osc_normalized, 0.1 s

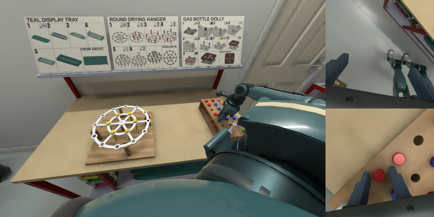R 247 -599 929, 18 10 -98, 49 -87 0, 35. L 406 398 1162, 0 0 -100, 0 -100 0, 110. Base. Head -37 42. Camera 96 -51 1406, 59 -45 -67, -61 -79 0

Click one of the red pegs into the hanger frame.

[-0.001, 0.000, -0.004, 0.000, 0.000, 0.000, 0.36, 0.000, 0.000, 0.000, 0.000, 0.000, 0.000, -1.00, 0.000, 0.000, 0.000, 0.000, 0.000]
